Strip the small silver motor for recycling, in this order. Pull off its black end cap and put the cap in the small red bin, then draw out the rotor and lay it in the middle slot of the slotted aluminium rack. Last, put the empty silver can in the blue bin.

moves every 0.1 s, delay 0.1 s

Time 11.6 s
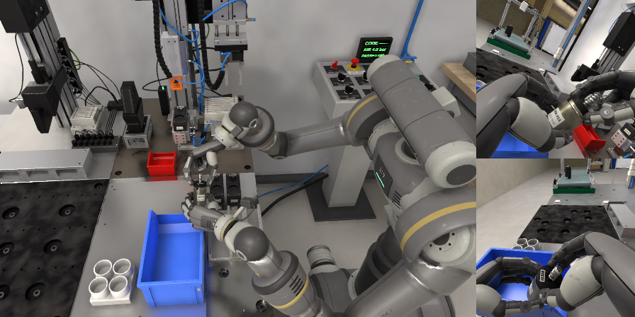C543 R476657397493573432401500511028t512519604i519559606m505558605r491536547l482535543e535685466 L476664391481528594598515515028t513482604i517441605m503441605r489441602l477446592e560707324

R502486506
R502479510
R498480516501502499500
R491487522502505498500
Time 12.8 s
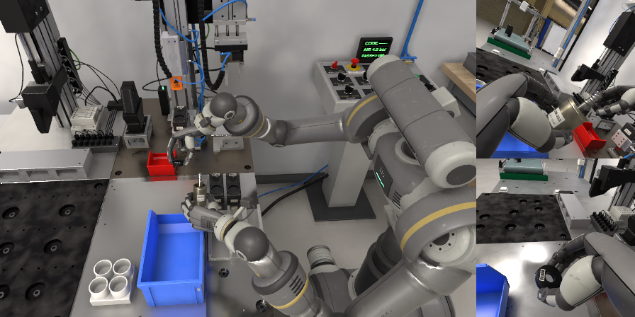C543 R457665425479584449410504543028t513519604i519559606m505558605r491536547l482535543e535680475 L476664391481528594598515515028t512482604i517441605m504441605r490441602l477446592e560707324

R473529531507514496500e499491507
R474527532507513497500e499486511
R476523535506513497500e498485510
R479521536505512497500e498484510
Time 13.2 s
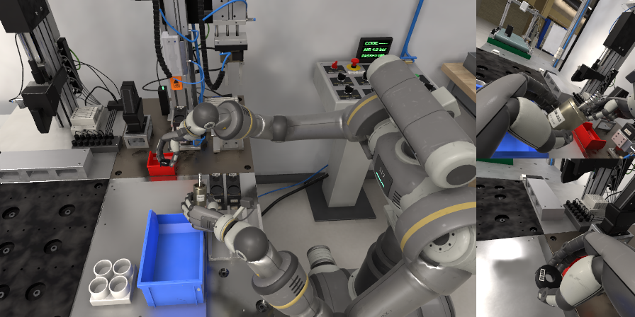C543 R444678439475589463421504561027t513519604i519559606m505558605r491536547l482535543e535676478 L476664391481528594598515515028t512482604i517441605m504441605r490441602l477446592e560707324

R482519538505511498500e499486509
R485516541505510498500e499485509
R488519536504508498500e500491506
R490526528502506499500e501499502
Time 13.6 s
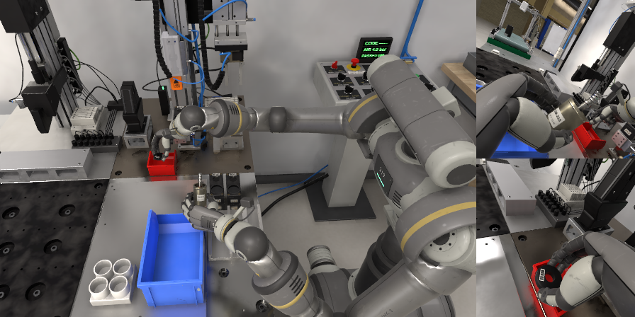C543 R436687457474593474433501574027t513519604i519559606m505558605r491536547l482535543e534669482 L476664391481528594598515515028t512482604i517441605m504441605r490441602l477446592e560707324

R494532517502503499500e502502503
R498530507501501500500e503503502
R500525502e503506500
R500520499
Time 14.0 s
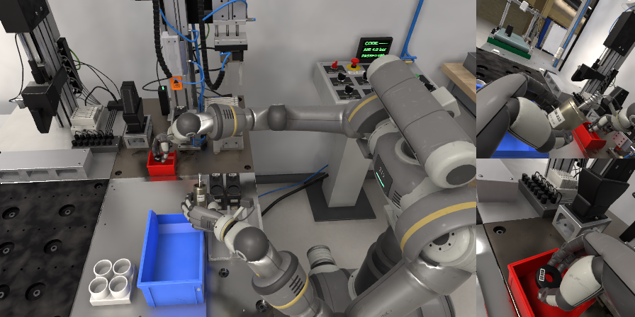C543 R433700465474594478437500578027t513519604i519559606m505558605r491536547l482535543e535669483 L476664391481528594598515515028t512482604i517441605m504441605r490441602l477446592e560707324

R500514499
R500506499
hold
hold
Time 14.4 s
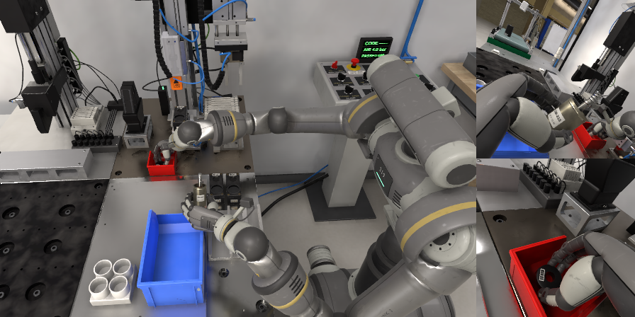C543 R433706465473594478437500578027t513519604i519559606m505558605r491536547l482535543e535671482 L476665391481528594598515515028t512482604i517441605m504441605r490441602l477446592e560707324

R500500500
R500501500t501514497i500492498m500494498
Rt500499500i500499500m500499500
Ri500501500m500501500
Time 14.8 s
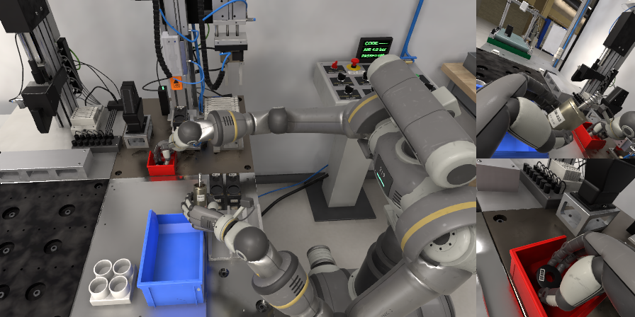C543 R433706465473594478437500578028t513518604i520559606m505558605r491536547l482535543e535671482 L476664391481528594598515515028t512482604i517441605m504441605r490441602l477446592e560707324

hold
Rt500501500i499502500m500501500
Rt500500499m500501500
Rt500496500i500505500m500505500
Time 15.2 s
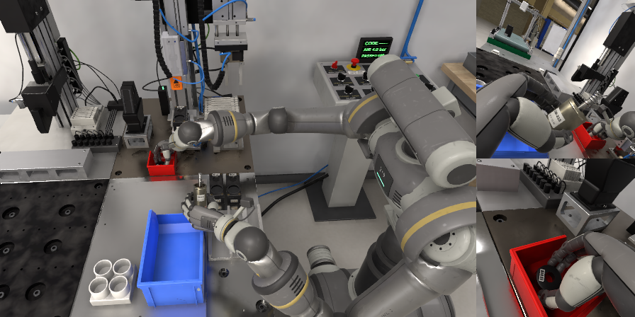C543 R433706465473594478437500578032t513516605i520561606m505560605r491536547l482535543e536672482 L476664391481528594598515515028t512482604i517441605m504441605r490441602l477446592e560707324

Rt500494500m500508500r500499504l501498502
Rt500496500m500505500r500499503l500498504
Rt500499500r500498506l500499503
R500494500t500501500m500499500l500500502
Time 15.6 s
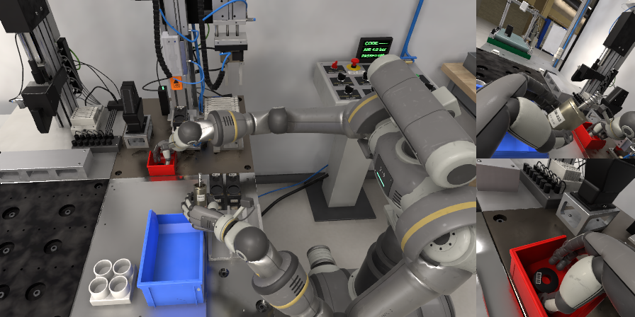C543 R433706465473594478437500578042t513511604i520566606m505566605r491535550l482533545e536672482 L476664391481528594598515515028t512482604i517441605m504441605r490441602l477446592e560707324

R500483501r500499504
R500471500500501500500t500501500l500500501
R501463497l500500501
R503460487r500500501l500500501
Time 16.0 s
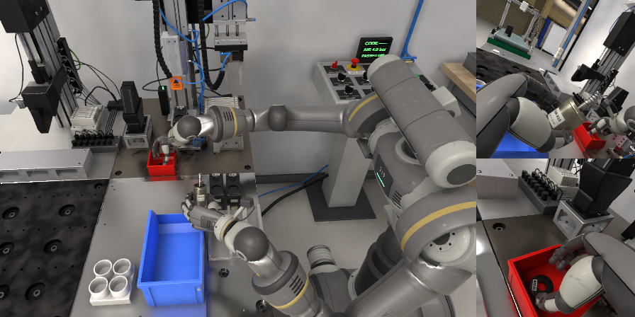C543 R433699465473594478437500578041t513512604i520566606m505566605r491534555l482533547e535669483 L476664391481528594598515515028t512482604i517441605m504441605r490441602l477446592e560707324

R507464473l501500501
R512469462501499499500l501500501
R516473458501497499500l501500501
R521472460501494499500l500500501e495497494
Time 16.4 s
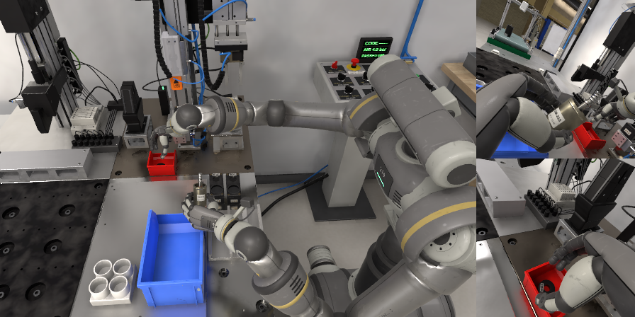C543 R436683455474594479437500578041t513513604i520566606m505565605r491534555l482533548e531663481 L476664391481528594598515515028t512482604i517441605m504441605r490441602l477446592e560707324

R526471464501490499500l500500502e497491501
R529469468501487499500e500484508
R532468472501485499500e501484509
R532468473502484499500
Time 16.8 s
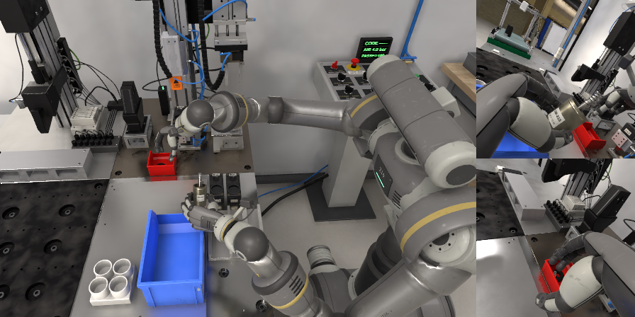C543 R447670438477595477427499568041t513513604i520566606m505565605r491534556l482533550e530659482 L476664391481528594598515515028t512482604i517441605m504441605r490441602l477446592e560707324

R531469473502484498500
R532469473501484498500
R532468475501484499500e498482501
R529471474502484499500e497477499 Lt500474492
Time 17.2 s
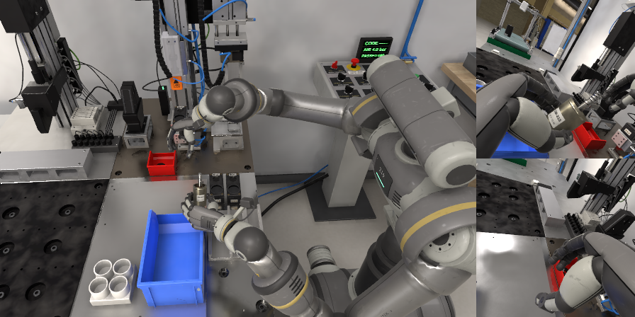C543 R462656426485596475413499549041t513513604i520566606m505565605r491534556l482533550e530653483 L476664391481528594598515515028t512482604i517441605m504441605r490441602l477446592e560707324

R525474470502483498500e493479493
R520482465502484498500e492480490
R514494462502485499500e491485486
R509500466501488499500
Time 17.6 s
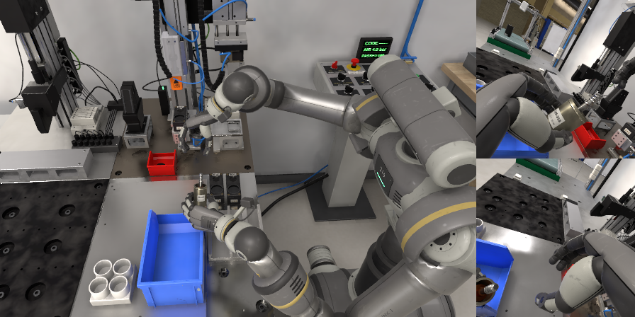C543 R474645413493597475403499525041t513513604i520566606m505565605r491534556l482533550e527644481 L476665391481528594598515515028t511482604i517441605m504441605r490441602l477446592e560707324

R505503475500491499500
R502503485500495500500
hold
hold
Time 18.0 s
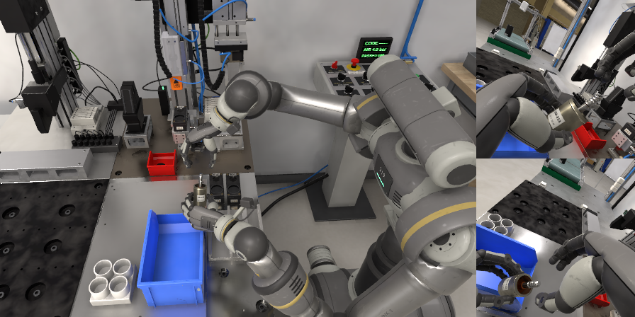C543 R477646401497597476401500511041t513513604i520566606m505565605r491534556l482533550e524642475 L476665391481528594598515515028t511482604i517442605m504441605r490441602l477446592e560707324

hold
hold
R499508499498499499500t500504500i500495499m500497500
R499515498497499498500t500505500i500494499m500495500 Lt502473491i500514496r500504499
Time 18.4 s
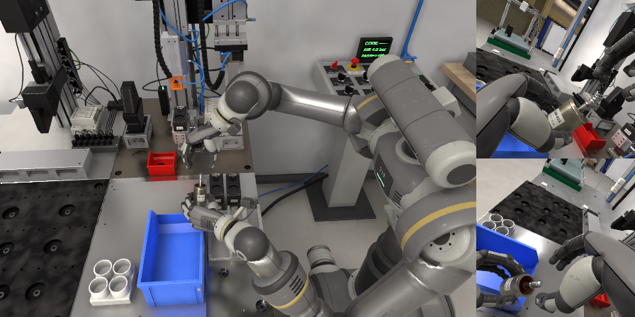C543 R477646401497597475401500511040t513513604i520566606m505565605r491534556l482533550e524642475 L476664391481528594598515515028t511482604i517442605m504441605r490441602l477446592e560707324

R499517497497499498500
R499514495t500504500i500496500m500495500
R500512495t500504500i500496500m500496500
R500510495
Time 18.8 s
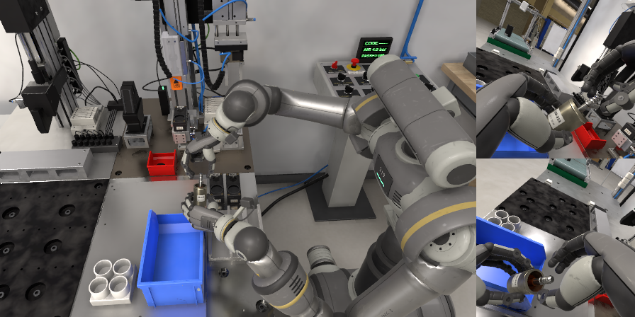C543 R476653399500596472401502510029t513518604i520559605m505559605r491534556l482533550e525647476 L476664391481528594598515515028t511482604i518442605m504441605r489441602l477446592e560707324

R500506497t500503500i500499500
R500502499t500511497i500496499m500495498r500500498l500500498
Rt499501500i500500501m501500500r501500500l501500500
Rt500506499i500497500m500497500r500500499l501500499 Lt503473491
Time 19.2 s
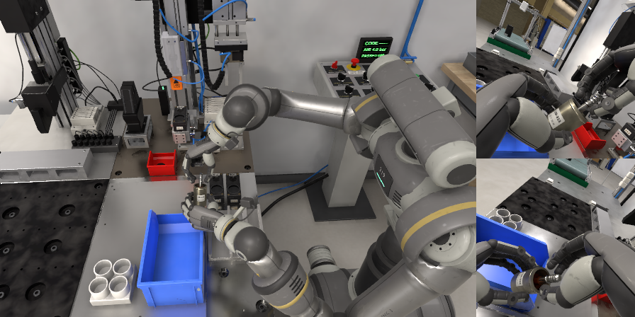C543 R476655398500596472401502510018t513525603i520556605m505555604r491534555l482533549e525648476 L476664391481528594598515515028t511482604i518442605m504441605r489441602l477446592e560707324

Rt500497501i500501500m500501501r500500501l500500501
Rt500501501i500497500m500496501
Rt500501501i500496500m500496500
Rt500503500i500496500m500495500
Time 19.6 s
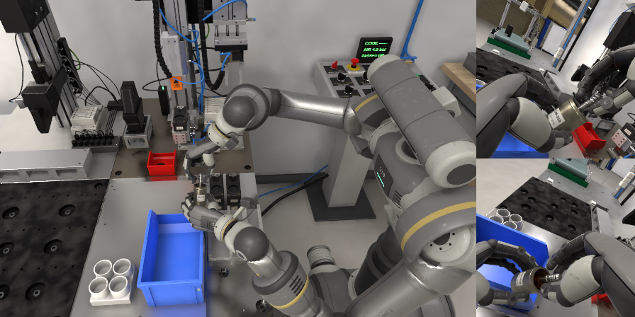C543 R476655398500596472401502510017t513525604i520555605m505554605r492533555l482533550e525648475 L476664391481528594598515515028t512482604i518441605m504441605r489441602l477446592e560707324

Rt500505500i500495500m500495500
Ri500496500m500495500
Rt500504500i500496500m500495500
Rt500505500i500495500m500495500
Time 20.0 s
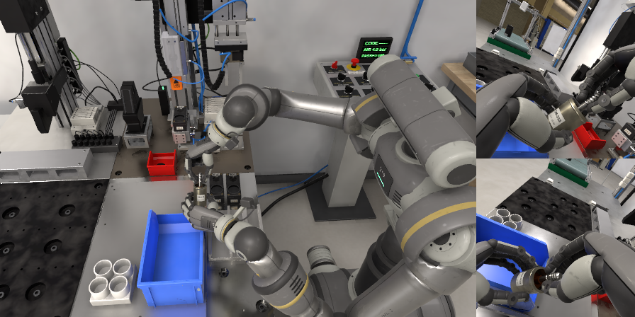C543 R476655398500596472401502510007t513529605i520549605m505548605r492534556l482533550e525648475 L476664391481528594598515515028t512482604i518441605m504441605r489441602l477446592e560707324

Rt500499500i500495500m500495500
Rt500503499i500499499m500499499
Rt501509497i499498498m500498498r500500498l501500499
Rt502515495i499497498m500498498l501500498
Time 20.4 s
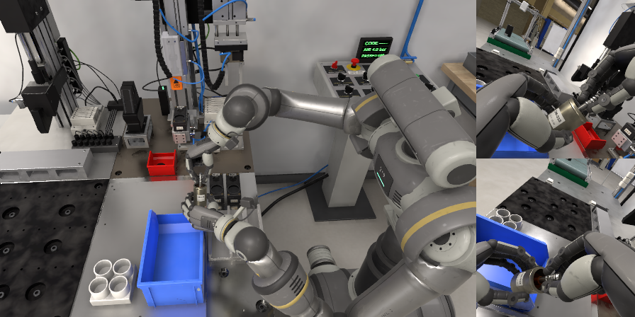C543 R476655398500596472401502510004t513529605i520547605m505544605r492534555l482533550e525648476 L476664391481528594598515515028t512482604i518441605m504441605r489441602l477446592e560707324

Ri499495498m500497498r500500497
Ri498493498m499496498l501500498
Rt501510496i498491497r500500498l500500498
Rr500500498
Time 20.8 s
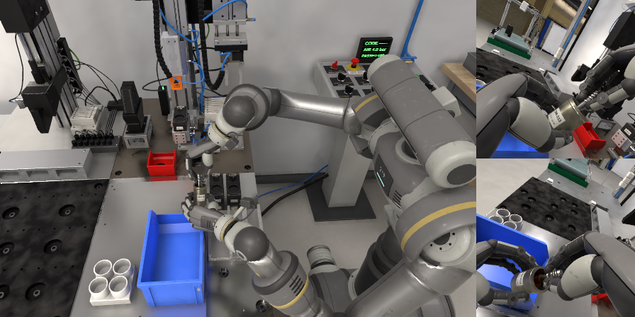C543 R476655398500596472401502510000t513533604i520549606m505542604r492533553l483533548e525648476 L476664391481528594598515515028t512482604i518441605m504441605r489441602l477446592e560707324

Rm500499500r500500498l500500498
R500498501
R500491505r500500498l500501498
R500482510
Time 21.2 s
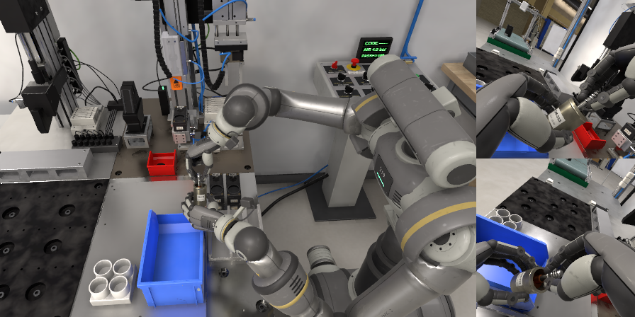C543 R476654398500596472401502510000t512533604i520548606m505542604r492533551l482533546e525648476 L476664391481528594598515515028t512482604i518441605m504441605r489441602l477446592e560707324

R501477512
R501474513i498490496r500501498l500501498
R503474514499499499500
R508477513499498500500 L499500499499501500500
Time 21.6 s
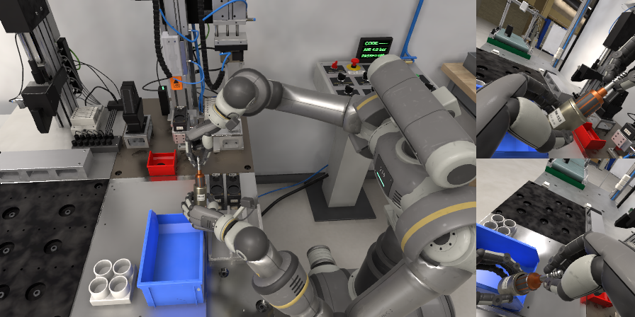C543 R477644404500596472400503510000t512533603i521548605m505542604r492534548l482535544e525643478 L476664391481528594598515515028t512482604i518441605m504441605r489441602l477446592e560707324

R522492506498495501500 L498499498496502501500
R535510498497492501500t503509497r500501499 L496499496493504501500
R535524492497491501500 L494500494489506501500
R529531489497493501500 L492499492486507501500
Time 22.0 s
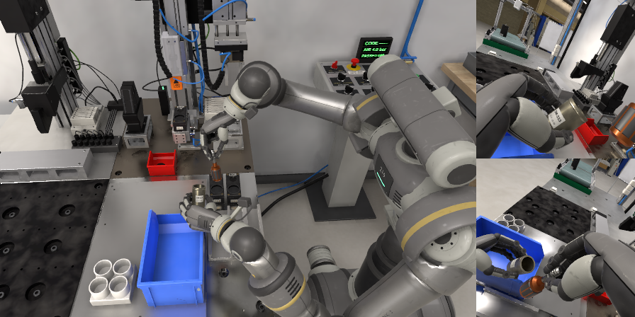C543 R488643405501595469400501500000t511534603i521548605m505542604r492535547l482535543e529643484 L475664390485536592598517509028t512482604i518441605m504441605r489441602l477446592e558705321

R522537486497495500500 L491499491485508501500
R517539484498497500500t504509497i497490496r499501500 L492498490484509502500
R513539483e501525495 L492498491483509502500
R510537482500499500500 L492498491484509502500
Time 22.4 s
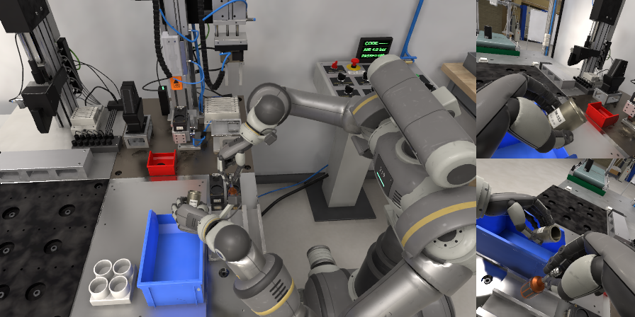C543 R497660399502594466400500494000t512534603i521548605m505542604r492535547l482535543e532653487 L472665386495557582598520492028t512482604i518441605m504441605r489441602l477446592e550695313

R507537483 L492499492484509501500
R506534484 L491498492484509501500
R506528487 L491498492484509502500
R504521490 L491499492484509502500
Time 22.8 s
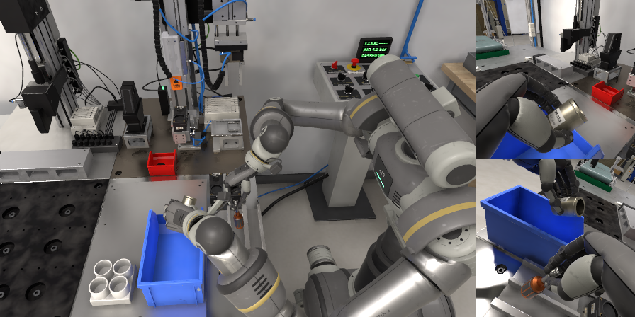C543 R500676391503594466400501493000t512534603i520548605m505542604r491536547l482535543e532663483 L468665382504575566595517474028t512482604i518441605m504441605r489441602l477446592e542683310

R502512494 L491499493483509502500
Rt505509497i497489495 L492498493483509502500
L493498493484508502500
L493499493484508502500
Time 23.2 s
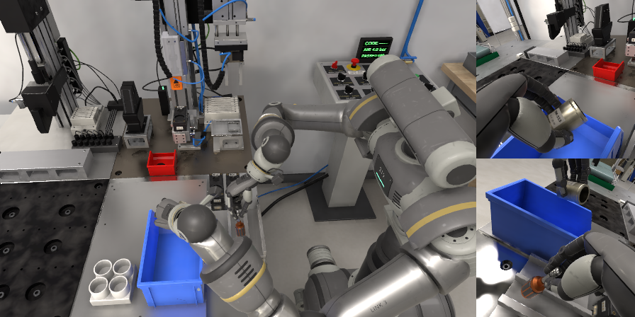C543 R501680389503594466400500493000t512533603i520548605m505541604r491536547l482535543e532666481 L465665377509589544590511457028t512482604i518441605m504441605r489441602l477446592e536673310

Ri499490497m501501501 L493499493485508501500
L494499493487508501500
Ri498488495 L496500494490506501500
L498500496493503501500
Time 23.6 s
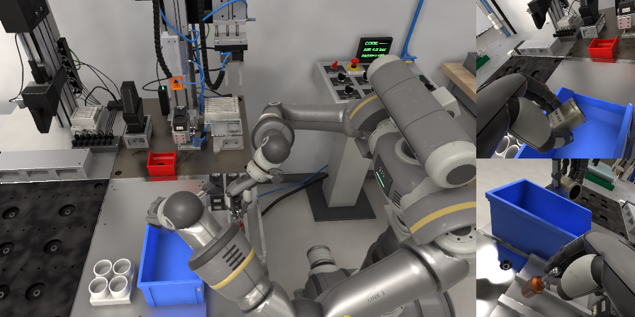C543 R501680389503594466400500493000t513533604i521548606m505542604r491536547l482535543e532666481 L462665373512597522584503445028t512482604i518441605m504441605r489441602l477446592e531664312

L499500499496502501500
Rt502509497i498490496m500501500
hold
hold
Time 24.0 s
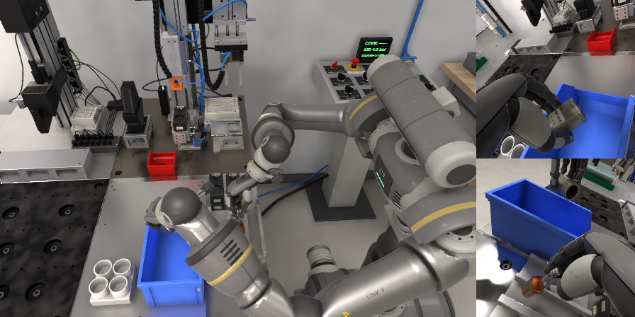C543 R501680389503594466400500493000t513533604i520548605m505542604r491536547l482535543e532666481 L461665373511598517582500443028t512482604i518441605m504441605r489441602l477446592e531662313

R498509497i498488495
R497519495
R498524497
R500523501
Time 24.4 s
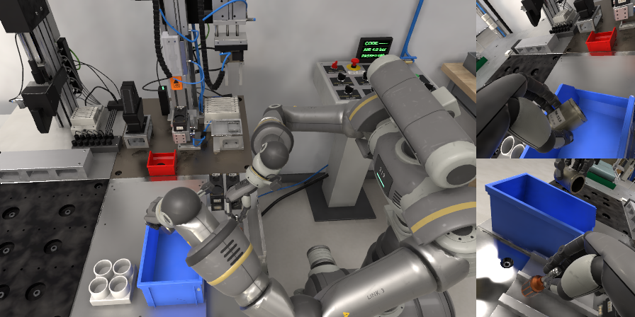C543 R500685388503594466400501493000t513533604i521547605m505542604r491536547l482535543e533668481 L461665373511598517582500443028t512482604i518441605m504441605r489441602l477446592e531662313

R500518507497500500500
R499512511495500500500
R498509513494500500500
R498510513493500500500
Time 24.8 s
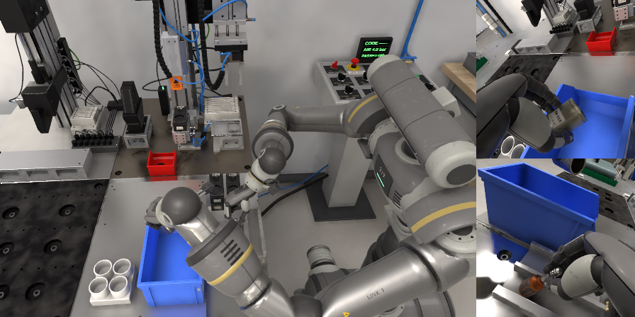C543 R500692391503592461400500493000t512534604i521547605m505542604r491536547l482535543e538672485 L461665373511598517582501443028t512482604i518441605m504441605r489441602l477446592e531662313

R499511512493500499500t504509497i496490496
R499511511494500499500
R500511510494500499500
R501511510493500499500
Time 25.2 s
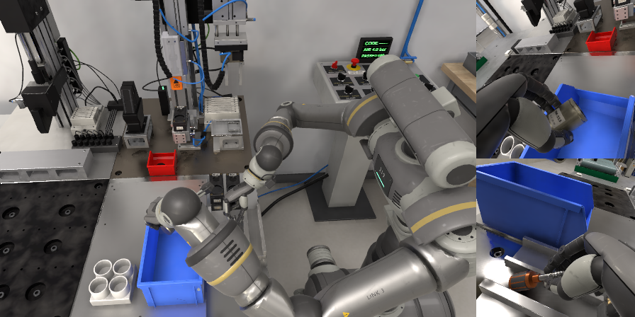C543 R499696396503588452400500493000t513533604i520548605m505543605r491536547l482535543e545674493 L461665373511598517582500443028t512482604i518441605m504441605r489441602l477446592e531662313

R501511508494500500500
R500510507495500500500
R500506504
R500503501499500500500i498490496m500497498
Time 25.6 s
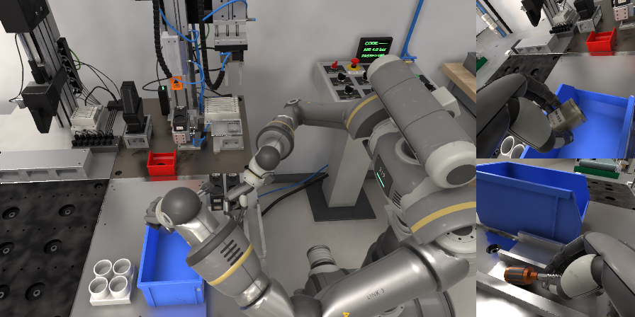C543 R499700400504583444400500493002t515532604i520548605m505545606r491536547l482535543e552675498 L461665373511598517582500443028t512482604i518441605m504441605r489441602l477446592e531662313

R500501500
hold
Rt501508498i499493498m500498499
Rt500503499i500498499m500499499
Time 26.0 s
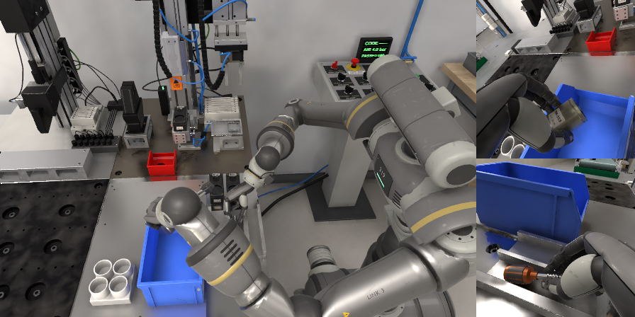C543 R499700400504583444400500493002t515532604i520548605m506545606r491536547l482535543e553675499 L461665373511598517582500443028t512482604i518441605m504441605r489441602l477446592e531662313

Rt500500499i500501500m500501500
Rt500499500
Ri499501500m500501500
Rt500499500m500502500
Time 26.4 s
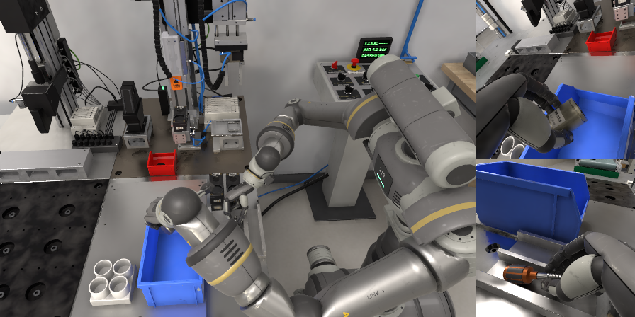C543 R499700400504583444400500493005t515530604i520550605m506546606r491536547l482535543e553675499 L461665373511598517582500443028t512482604i518441605m504441605r489441602l477446592e531662313

Rt500497500i500503500m500504500
Rt500493500i500507500m500511500r500500501l500499502
Rt499494500i500506500m500513500r500499503l500499503
Ri500503500m499513500r501497504l501498503
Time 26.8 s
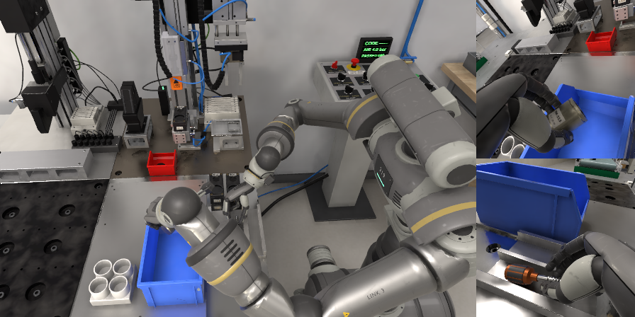C543 R499700399504583444400500493014t514525605i520554605m506549604r491536548l482534544e553675499 L462665373511598517582501443028t512482604i518441605m504441605r489441602l477446592e531662313

Rt499499500m499511501r500499505l501499504
Rt499500500i500499500m499510502
R498500501r500500503l500500503
R497492502t499500500m500510504r500500502
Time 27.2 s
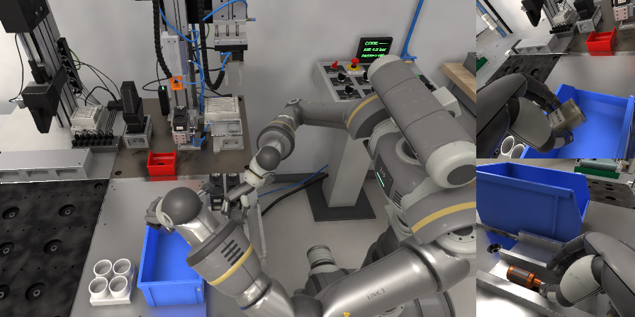C543 R500700399504583444400500493018t513524604i520556605m505554602r491534553l482533548e553675499 L462665373511598517582501443028t512482604i518441605m504441605r489441602l477446592e531662313

R495482504r500500502 L500502500
R495474507501501500500m501504502l500500501 L501509499
R495470511503502500500m501495500 L502519499500499500500
R491468514505504500500m500493499 L501529501
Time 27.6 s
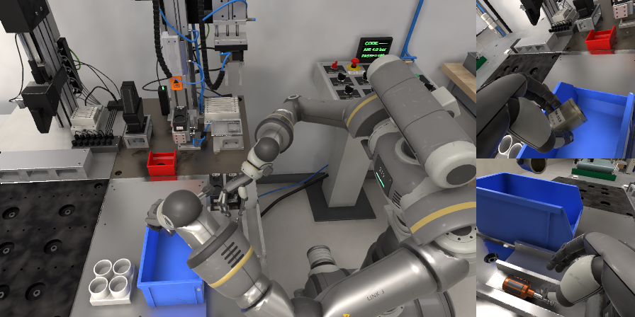C543 R498692402503583445400500495022t513524604i520555605m505562606r492534555l482533550e551671500 L462668373511598517582500443028t512482604i518441605m504441605r489441602l477446592e531663313

R487467518508506499500m500494499 L499536501
R487469519509506499500 L500539500
R489472518508506500500 L501540499
R492480515506505500500 L501539499
